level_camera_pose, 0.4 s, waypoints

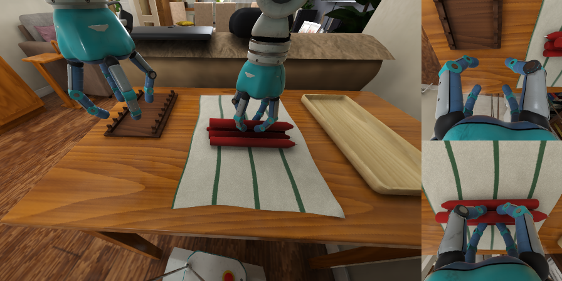R 89 196 254, 0 100 -1, 66 0 -75, 28, tips 0 -21 122, 21 0 123, 0 20 123, -21 0 123. L -150 132 225, 0 100 0, 76 0 66, 63, tips 0 38 123, 38 0 123, 0 -38 123, -38 0 123. Base. Head 10 45. Camera 979, 0 71 71, 100 0 0
R522549313500600499566500425028t500500500i500500500m500500500r500500500 L462533306500600500576500566063t500500500i500500500m500500500r500500500 B500500500 E500500

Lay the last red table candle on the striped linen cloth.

R522550313500600500566500425013t500508497i486501494m502487494r511501496 L462533306500600500576500566064
